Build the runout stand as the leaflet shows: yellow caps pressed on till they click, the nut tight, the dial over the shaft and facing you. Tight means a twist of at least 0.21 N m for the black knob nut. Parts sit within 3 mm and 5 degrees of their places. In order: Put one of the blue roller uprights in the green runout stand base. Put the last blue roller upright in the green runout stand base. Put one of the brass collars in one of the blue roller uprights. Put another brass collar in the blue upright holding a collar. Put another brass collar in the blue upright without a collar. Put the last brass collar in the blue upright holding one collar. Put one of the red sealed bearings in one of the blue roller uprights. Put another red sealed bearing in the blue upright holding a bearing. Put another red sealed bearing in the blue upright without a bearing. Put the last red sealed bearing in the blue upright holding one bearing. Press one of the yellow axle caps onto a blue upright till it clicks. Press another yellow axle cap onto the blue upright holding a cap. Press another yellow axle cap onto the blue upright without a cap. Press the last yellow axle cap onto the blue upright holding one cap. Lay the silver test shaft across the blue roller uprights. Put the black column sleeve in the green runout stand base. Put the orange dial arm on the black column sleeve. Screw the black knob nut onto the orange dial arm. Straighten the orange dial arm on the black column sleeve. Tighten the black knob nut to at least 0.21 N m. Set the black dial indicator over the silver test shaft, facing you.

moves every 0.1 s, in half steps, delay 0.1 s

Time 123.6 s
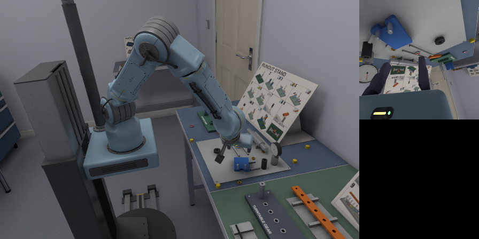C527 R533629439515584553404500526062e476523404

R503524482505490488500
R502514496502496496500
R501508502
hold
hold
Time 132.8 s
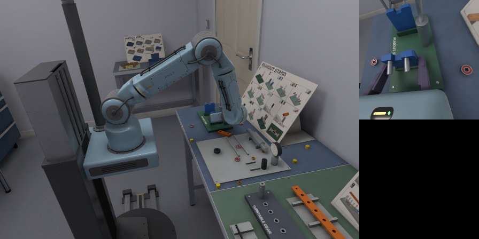C527 R536636524484549585598500519061e514536467

R505486475497500500500
R506482467489498499500
R511484463473494496500
R516488463458490493500
R521490462446486490500
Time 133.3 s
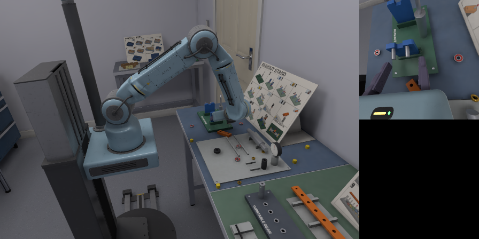C527 R539632515482565574597501523061e509528470

R532494463437484489460
R555502466434482489460
R577510471436482491460
R596514475438484494468
R602518479442484496500
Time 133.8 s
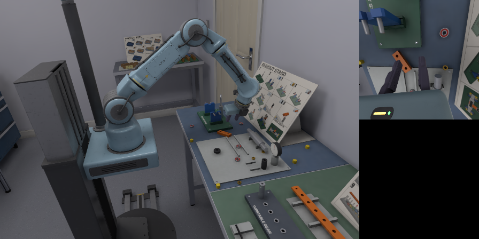C527 R555632506480595525593510535023e505529494

R591524482449486498500
R571528486460488499500
R541524493476492499500
R515520496489498499500
R503510497
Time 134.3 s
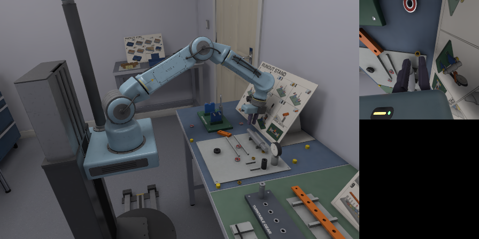C527 R571638503480598493590521538018e511546505

R502506499
R502504499
hold
hold
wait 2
R499504498500498500500
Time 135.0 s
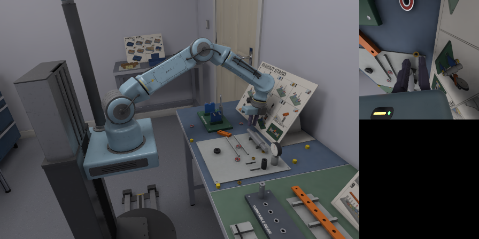C527 R571639503481598493590521538018e511546505

R499510498499498498500
R497520497
R495528497497498500500
R495530497497498500500
R499524498
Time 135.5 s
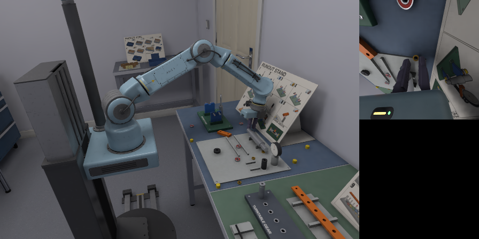C527 R570644502481598491590521539018e512549506

R499516498
R499508498
R499504498
hold
hold
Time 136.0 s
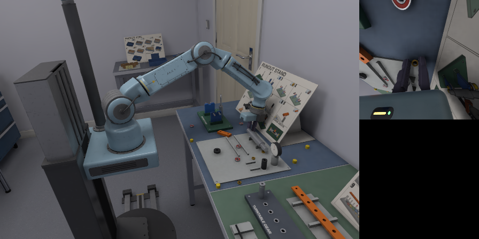C527 R570647501481598491590521539018e512550506

R500498500500500500488
hold
hold
hold
hold
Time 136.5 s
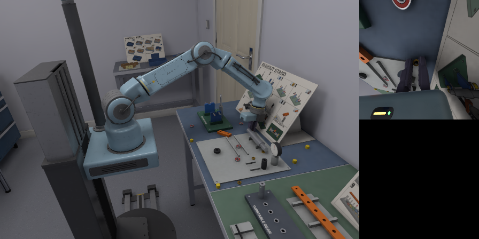C527 R570647501481598491590521539013e512550506

hold
R500496500
R498488501
R495472504
R492454509497500500500
R482430520492500499500
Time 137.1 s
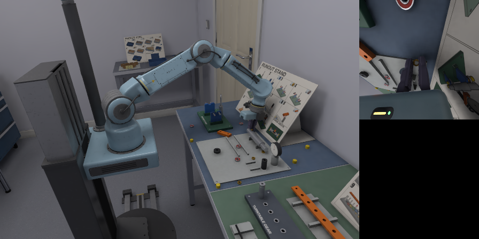C527 R569642502482598491590521539012e510546507

R474410534487500497500
R471398544485500497500
R469396551483502498500
R463402553482502497500
R455414555481500495500
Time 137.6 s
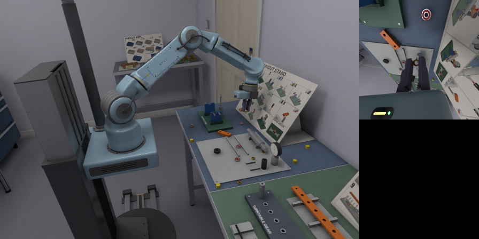C527 R562617512484596479590523536012e495531517

R444440567475500495500
R439468581469502494500
R438488592467502494500
R435496597467502494500
R436508596468502493500
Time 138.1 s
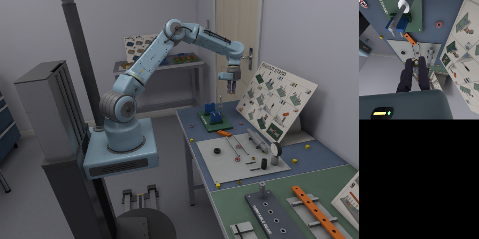C527 R547606533489589455592526529012e478532535

R437522593468502493500
R444548587471502493500
R452572578476500493500
R462584567481500495500
R466582556483500496500
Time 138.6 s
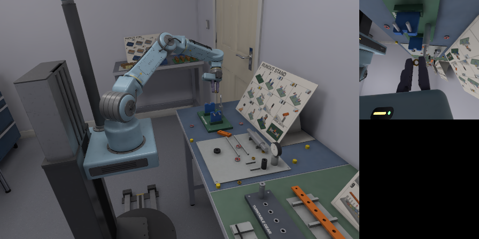C527 R531620558494573432594526520013e470552552

R477566532486500496500
R487544506493500498500
R494522492497500500500
R495510488
R498502491
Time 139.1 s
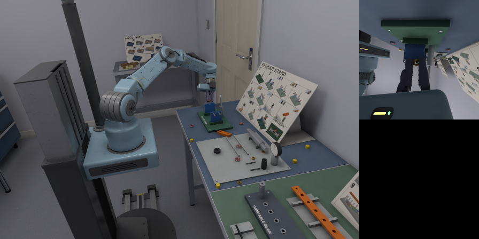C527 R527630561495568427595526518013e468562556

hold
R500498497
hold
hold
hold
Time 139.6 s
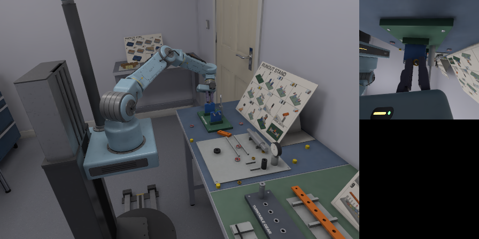C527 R527630560495568427595526518013e468561556

hold
R500498500503500500500
R500496497506500501500
R501496494506500501500
R501500492
R502500490
R501500489
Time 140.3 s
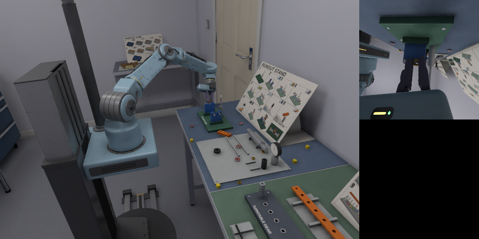C527 R527630559495571429595526519013e467558555

R501498489
R502498490
R503500487500500500500
R501500486
R500500490
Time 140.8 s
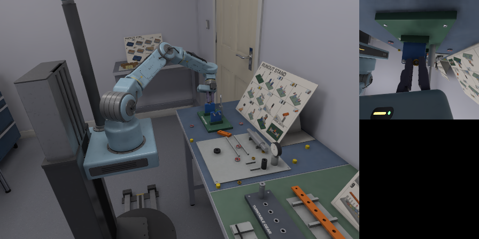C527 R527630556495571430595526519013e467556555

R500500490
R501500489
R501500489
R501500489
R501500489
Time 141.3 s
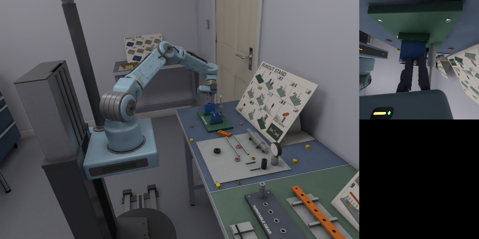C527 R528630553495571430595526519013e467555554

hold
R499502498
R498502501
hold
hold
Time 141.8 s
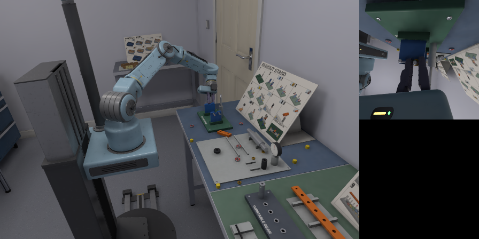C527 R528630553495571430595525519013e467555554

R499502498500500500514
R499502498500500500506
hold
hold
hold
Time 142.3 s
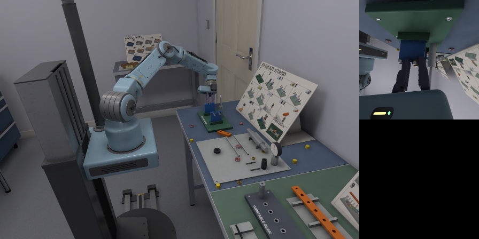C527 R528630553495571430595525519019e467555555

R502500499
R504500499
R506496501
R504488502
R506470498503502500500
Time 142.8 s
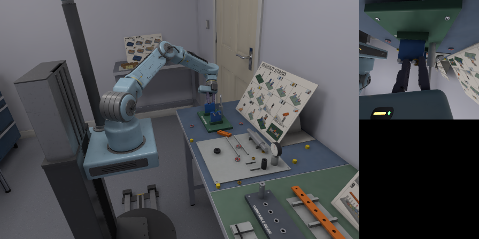C527 R528629553495571430595526519019e468555554

R510452490506502498500
R516430472512506495500
R517412455519510495500
R519404438523514494500
R514412429526516494500e492404442
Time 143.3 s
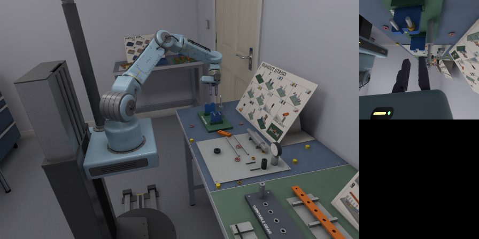C527 R532610544493580440597519515019e467536545

R518438418531518493500e499412436
R522466407535522492500
R526488393539526494500
R524500387540528495500
R524504387542530497500
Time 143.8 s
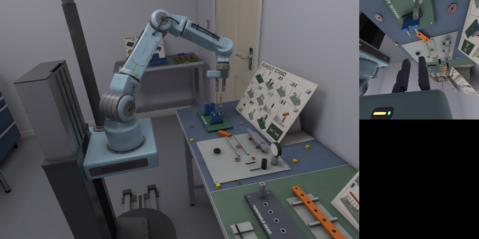C527 R538601518489595472599511499019e471515525

R525506392540528495500
R526516393539528491500
R526530396537526485500
R527546400535524479500
R527554403535524476500
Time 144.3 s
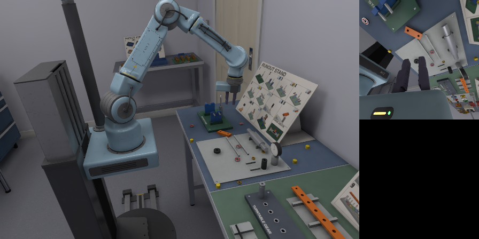C527 R545608489498600510597505477019e483508500

R523554409533522478500e550508415
R522554407532520479500e554524430
R523554409532520479500e560538435
R525554410535520479500e562544415
R525554410538520480500e562548390
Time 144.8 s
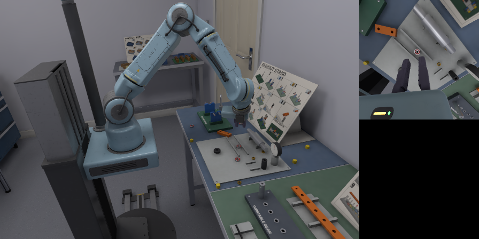C527 R551622464521590537590496457019e498515478

R525554407539518481500
R523550411537516485500
R520546427531514487500
R516538453524510491500
R509526482
